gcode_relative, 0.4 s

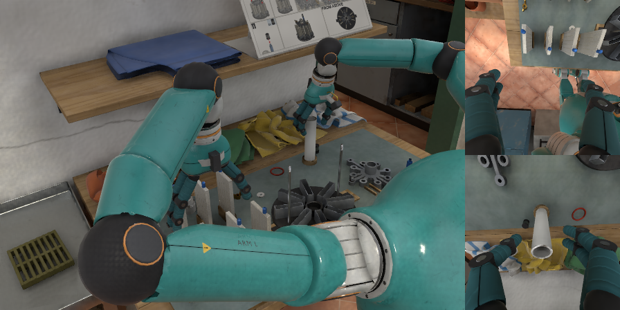R 596 -165 147, 21 0 -98, 0 100 0, 66, tips 0 -43 146, 12 40 146, -12 40 146. L 301 320 263, 0 0 -100, 0 -100 0, 126, tips 0 75 145, 12 -74 147, -12 -74 147. Base. Camera -257 574 753, 74 -41 -53, -51 -86 -6

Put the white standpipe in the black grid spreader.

T1 G91 G1 X8.1 Y-0.2 Z-11.2 A0.0 B0.0 C0.0 S66.2
